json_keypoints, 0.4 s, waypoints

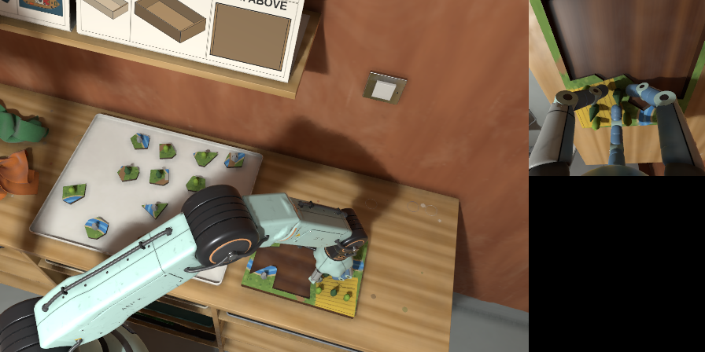R 376 -468 46, 0 0 -100, 82 -57 0, 31, tips 0 -23 147, 20 12 147, -21 12 147. Base. Camera -83 -381 1200, 51 10 -85, 27 -96 4
{"arm": {"points": [375.7, -468.5, 165.7, 354.8, -453.5, 45.8, 396.4, -482.5, 45.6], "thumb": [0.0, -22.9, 146.6], "index": [20.4, 11.9, 146.9], "middle": [-20.6, 11.6, 146.8]}, "base": [0.0, 0.0, 0.000]}

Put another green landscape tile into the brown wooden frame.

{"arm": {"points": [377.6, -452.8, 214.8, 356.7, -437.8, 94.9, 398.2, -466.7, 94.8], "thumb": [0.0, -22.4, 146.7], "index": [20.0, 12.0, 146.2], "middle": [-20.1, 11.1, 146.2]}, "base": [0.2, 0.0, 0.001]}
